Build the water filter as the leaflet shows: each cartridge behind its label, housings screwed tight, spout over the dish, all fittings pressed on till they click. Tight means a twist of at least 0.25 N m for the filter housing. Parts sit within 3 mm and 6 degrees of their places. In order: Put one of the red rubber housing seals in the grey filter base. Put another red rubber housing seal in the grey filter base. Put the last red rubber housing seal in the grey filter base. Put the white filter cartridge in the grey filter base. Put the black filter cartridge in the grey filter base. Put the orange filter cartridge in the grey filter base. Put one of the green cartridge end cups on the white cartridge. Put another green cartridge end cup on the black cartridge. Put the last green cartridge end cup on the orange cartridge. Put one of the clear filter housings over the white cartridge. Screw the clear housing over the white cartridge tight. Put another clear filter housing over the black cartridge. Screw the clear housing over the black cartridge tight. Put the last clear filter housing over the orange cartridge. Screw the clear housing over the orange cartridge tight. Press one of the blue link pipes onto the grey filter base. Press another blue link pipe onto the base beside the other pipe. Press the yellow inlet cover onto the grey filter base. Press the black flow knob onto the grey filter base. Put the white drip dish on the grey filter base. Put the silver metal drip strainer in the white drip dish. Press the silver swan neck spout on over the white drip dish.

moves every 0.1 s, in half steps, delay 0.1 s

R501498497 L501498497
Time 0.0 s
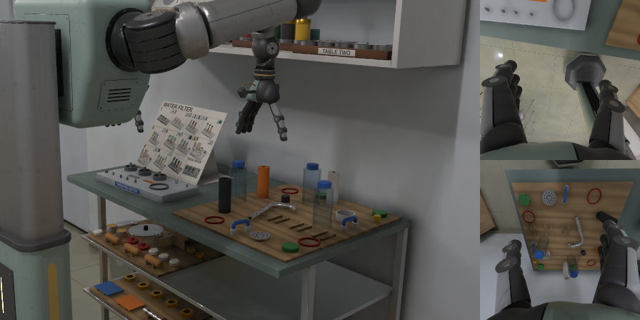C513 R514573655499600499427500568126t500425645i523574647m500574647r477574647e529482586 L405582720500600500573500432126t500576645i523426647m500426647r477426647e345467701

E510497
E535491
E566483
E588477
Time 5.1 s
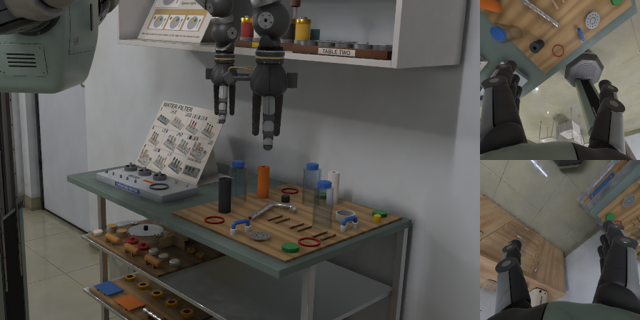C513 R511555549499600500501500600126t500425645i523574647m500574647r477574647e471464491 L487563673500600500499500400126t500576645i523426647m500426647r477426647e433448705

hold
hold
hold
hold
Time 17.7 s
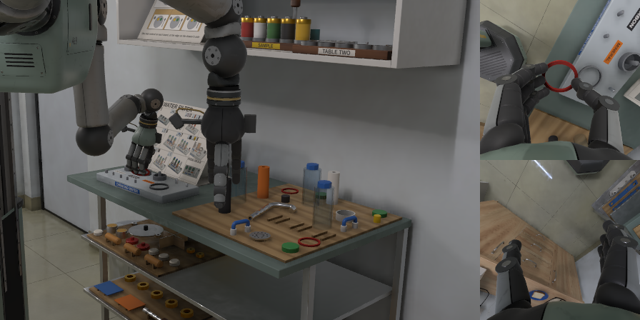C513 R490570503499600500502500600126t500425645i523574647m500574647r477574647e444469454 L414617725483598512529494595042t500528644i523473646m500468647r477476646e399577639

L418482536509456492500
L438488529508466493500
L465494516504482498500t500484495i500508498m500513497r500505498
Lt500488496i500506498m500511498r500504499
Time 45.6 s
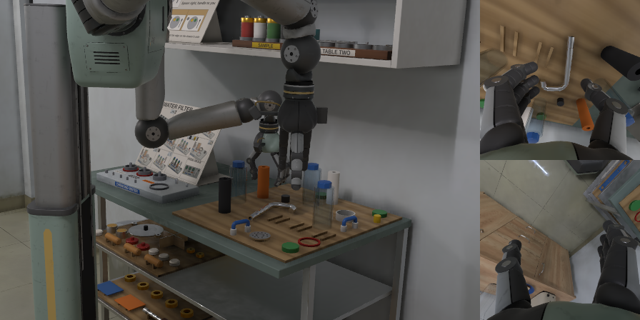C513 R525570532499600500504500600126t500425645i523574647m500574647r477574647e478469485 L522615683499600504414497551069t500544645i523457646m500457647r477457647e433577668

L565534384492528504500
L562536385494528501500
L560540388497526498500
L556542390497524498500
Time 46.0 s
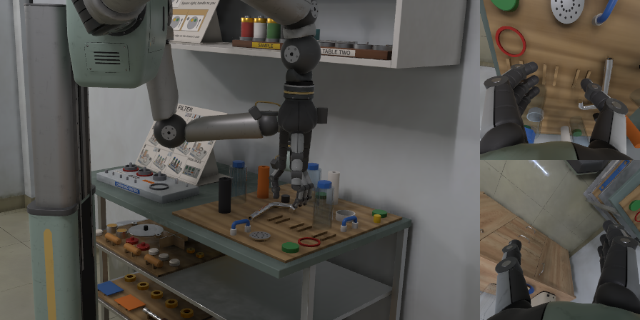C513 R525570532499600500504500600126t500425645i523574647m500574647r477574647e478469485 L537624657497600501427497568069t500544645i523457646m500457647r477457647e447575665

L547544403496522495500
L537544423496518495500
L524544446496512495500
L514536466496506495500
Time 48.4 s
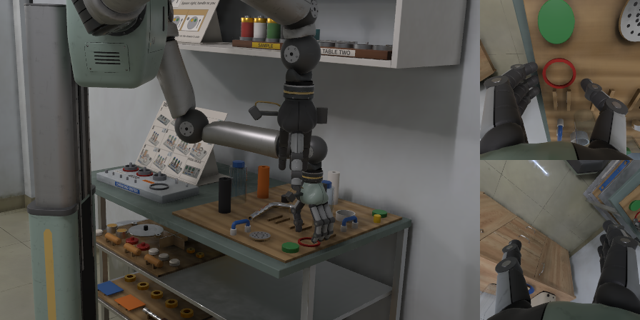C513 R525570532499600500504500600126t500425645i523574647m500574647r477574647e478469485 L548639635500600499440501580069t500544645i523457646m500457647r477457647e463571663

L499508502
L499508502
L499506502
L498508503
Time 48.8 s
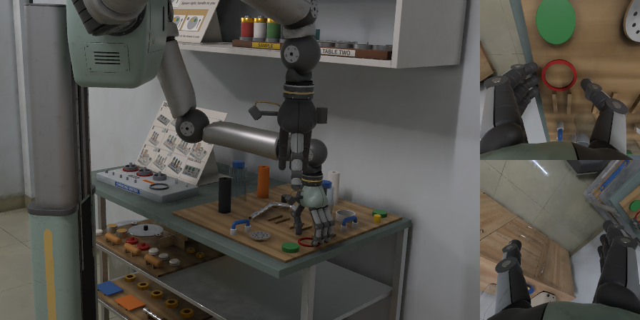C513 R525570532499600500504500600126t500425645i523574647m500574647r477574647e478469485 L549641635500600499440501580069t500544645i523457646m500457647r477457647e463571663

L498508503
L499508502
L499506502
L498498503
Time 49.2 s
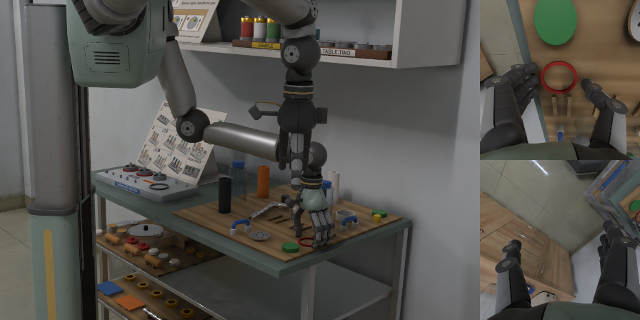C513 R525570532499600500504500600126t500425645i523574647m500574647r477574647e478469485 L549643635500600499440501580069t500544645i523457646m500457647r477457647e464571663

L498498503
hold
hold
hold
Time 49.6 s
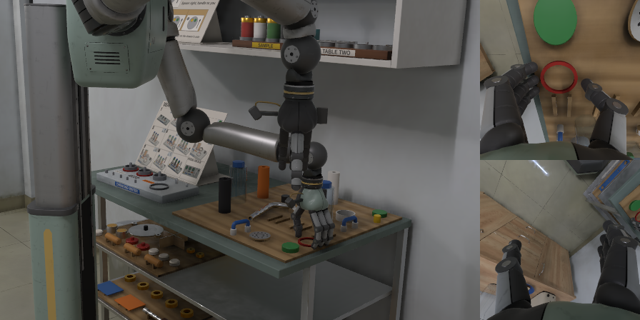C513 R525570532499600500504500600126t500425645i523574647m500574647r477574647e478469485 L549643636500600499440501580069t500545645i523457646m500457647r477457647e464571664

hold
Lt500498500i500502500m500502500r500502500
L499496502t500494500i500506500m500505500r500505500
Lt500491500i500509500m500509500r500508500
Lt500489500i500511500m500511500r500511500
Lt500488500i500512500m500512500r500512500
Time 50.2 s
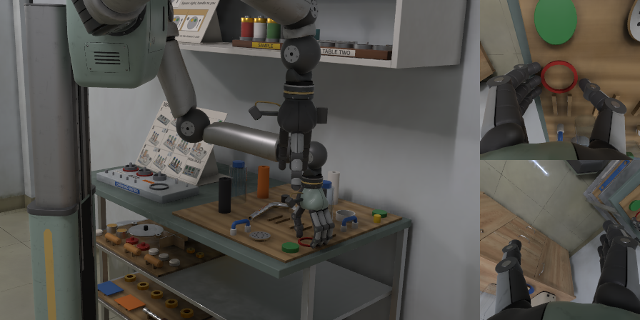C513 R525570532499600500504500600126t500425645i523574647m500574647r477574647e478469485 L549643635500600499440501580058t500539645i523463646m500463647r477463647e463571663

Lt500495500i500503500m500501500r500503500
Li500499500m500501499r500499499
Lt500493499i500502500m500505499r500502499
Lt500492498r500504499
Lt500491499i500505500m500506500
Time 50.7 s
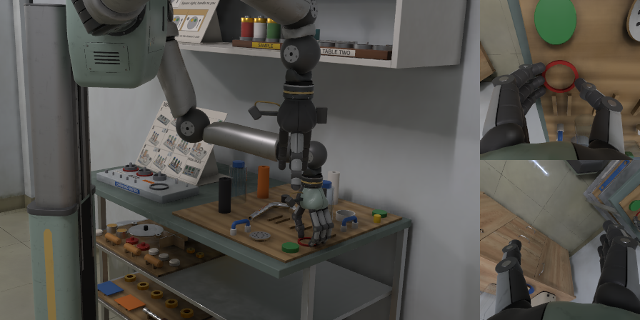C513 R525570532499600500504500600126t500425645i523574647m500574647r477574647e478469485 L549643635500600499440501580048t500533645i523469646m500467646r477469646e463571663

Lt500492499m500506500r500504500
Lt500494499i500503499
Lt500493498i500503499m500506499r500503500
Lt500492498m500507499
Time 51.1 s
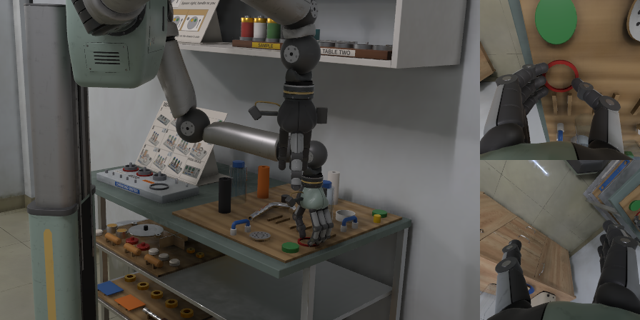C513 R525570532499600500504500600126t500425645i523574647m500574647r477574647e478469485 L549642635501600499440501580041t500528644i523473646m500469647r477473646e464571663

hold
Lt500491497i500503499r500502499
Lt500490497i500504499m500508498
Lt500489497m500509498r500502499
Lt500488497i500505499r500502500
hold
Lt500486496i500506499m500510498r500503500
Lr500503499
Lt500485496m500511498r500504499
Lt500484495i500507498
hold
Lt500482494i500508498m500512497r500505498
hold
L496498502t500481493m500513497r500506498
L495484504
L492464511501498498500
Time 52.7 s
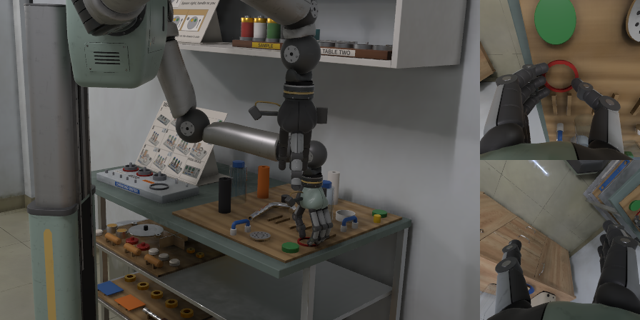C513 R525570532499600500504500600126t500425645i523574647m500574647r477574647e478469485 L548642636500600499440501580041t500528644i523473646m500469647r477476645e463571663

L479450529502494497500
L464446550505490496500
L447442575506486495500
L434440593506482495500
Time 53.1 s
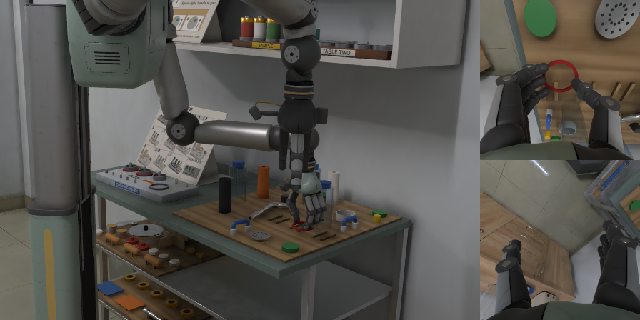C513 R525570532499600500504500600126t500425645i523574647m500574647r477574647e478469485 L543631643503600502436501577041t500528644i523473646m500469647r477476645e456574665

L427444603506482495500t500480493i500509497m500514497
L424448606506482495500
L424450606506480495500
L424452606508480496500
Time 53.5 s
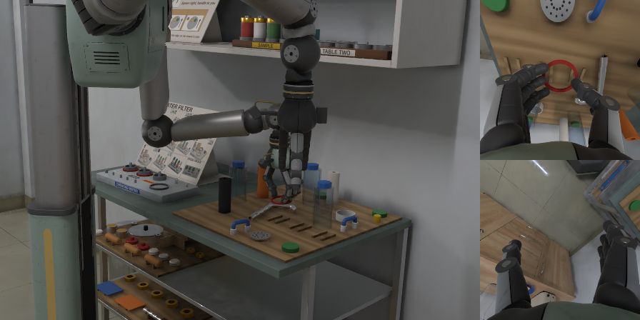C513 R525570532499600500504500600126t500425645i523574647m500574647r477574647e478469485 L528619665508599506426501567041t500528644i523473646m500469647r477476645e437577670

L426456604507480497500
L425456609507478497500
L425456609510478497500
L427460610511478498500
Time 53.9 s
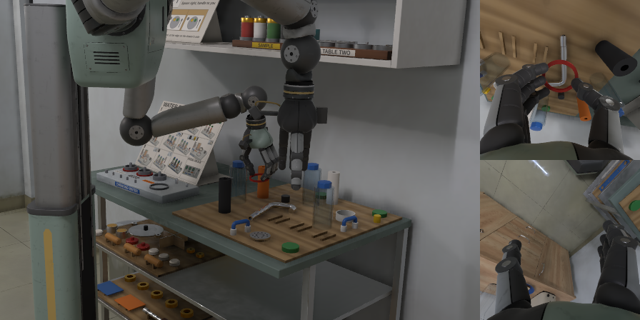C513 R525570532499600500504500600126t500425645i523574647m500574647r477574647e478469485 L512609688509599512416501555041t500528644i523473646m500469647r477476645e422576671

L427464610510478500500
L425466611509476501500
L427472613508474503500
L428482611507474505500
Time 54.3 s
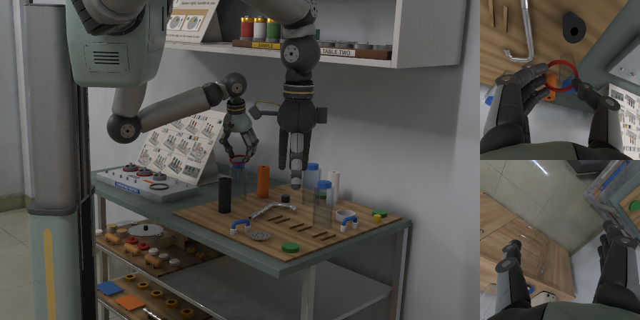C513 R525570532499600500504500600126t500425645i523574647m500574647r477574647e478469485 L496601712507598520408499540041t500528644i523473646m500469647r477476645e413574670

L424496613504470505500t500483494i500510498m500514497r500509498
L421508611499468504500t500513506i500495503m500495503r500494503
L518498471501508498500t500517507i500493503m500492503r500493503
hold
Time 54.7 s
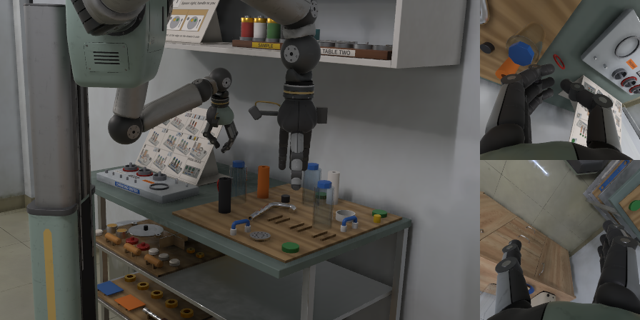C513 R525570533499600500504500600126t500425645i523574647m500574647r477574647e478469485 L482601733501598521402496521015t500514641i523481645m500481645r477481645e414575669

L522496462
Lm500499500
hold
hold
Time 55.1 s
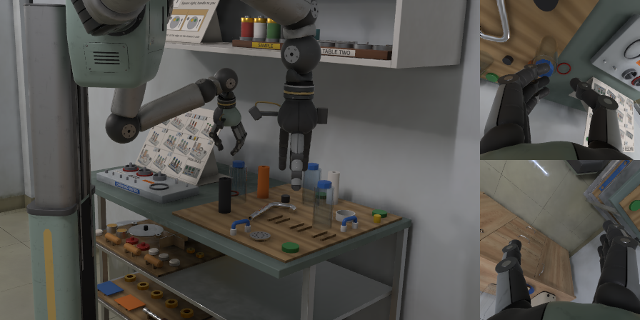C513 R525570532499600500504500600126t500425645i523574647m500574647r477574647e478469485 L489600723504597523405497530033t500526645i523476646m500475647r477476647e412574670

L491498516497484498500t500503500i500497500m500498500r500497500
L486496530496464495500t500506500i500494500m500494500r500494500
L483498537497448490500t500509500i500491500m500491500r500491500
L484502543499436487500t500511500i500489500m500489500r500489500
